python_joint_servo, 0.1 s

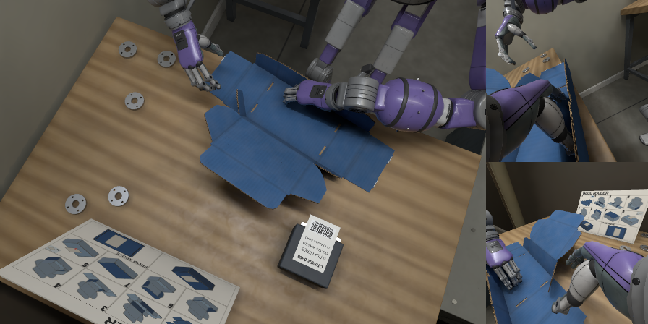R joints 75 60 -32 87 105 -73 -3, 530 -262 933, -26 50 -82, 89 45 -1, 80, tips 15 0 125, 21 94 126, 4 94 126, -12 95 122. L joints 88 32 -71 106 79 -63 -13, 427 -32 823, -14 -2 -99, -17 99 0, 96, tips 15 11 123, 21 -106 124, 4 -106 125, -13 -107 122. Torso joints 369. Base. Camera 921 73 1792, -24 -16 -96, -54 84 -1
right.servo_j([1.306, 1.043, -0.552, 1.513, 1.833, -1.275, -0.057])
right.gripper.move(0.080)
right.move_thumb(0.015, 0.000, 0.125)
right.move_index(0.021, 0.094, 0.126)
right.move_middle(0.004, 0.094, 0.126)
right.move_ring(-0.012, 0.095, 0.122)
left.servo_j([1.536, 0.556, -1.233, 1.849, 1.386, -1.104, -0.221])
left.gripper.move(0.096)
left.move_thumb(0.015, 0.011, 0.123)
left.move_index(0.021, -0.106, 0.124)
left.move_middle(0.004, -0.106, 0.125)
left.move_ring(-0.013, -0.107, 0.122)
torso.move(0.369)
base.move(0.000, 0.000, 0.000)

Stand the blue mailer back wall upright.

right.servo_j([1.304, 1.044, -0.551, 1.514, 1.834, -1.275, -0.059])
right.move_thumb(0.015, -0.001, 0.125)
right.move_ring(-0.012, 0.096, 0.122)
left.servo_j([1.536, 0.556, -1.233, 1.851, 1.384, -1.104, -0.218])
left.move_thumb(0.015, 0.012, 0.123)
left.move_middle(0.004, -0.107, 0.125)
left.move_ring(-0.012, -0.107, 0.122)
base.move(-0.003, -0.003, 0.004)
